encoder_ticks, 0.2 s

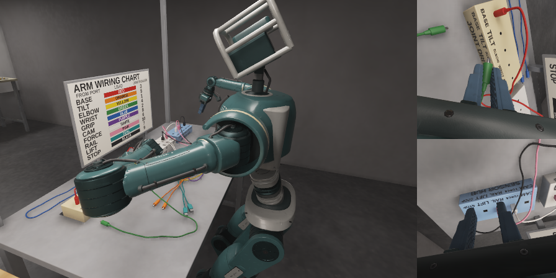R joints 63 88 -56 84 90 -76 -4, 446 -581 193, 35 0 -94, 0 100 0, 30. L joints 88 59 -105 134 33 -75 -33, 458 210 132, 69 4 -72, 63 -52 58, 12. Torso joints 402. Base. Camera -63 753 598, 30 -87 -39, -94 -33 3
2764,3051,1407,3005,3074,1179,1997,30,3050,2715,850,3571,2419,1199,1674,12,402,0,0,2048

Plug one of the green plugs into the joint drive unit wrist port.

2764,3051,1407,3005,3074,1179,1997,30,3033,2701,927,3574,2453,1162,1865,0,402,0,0,2048
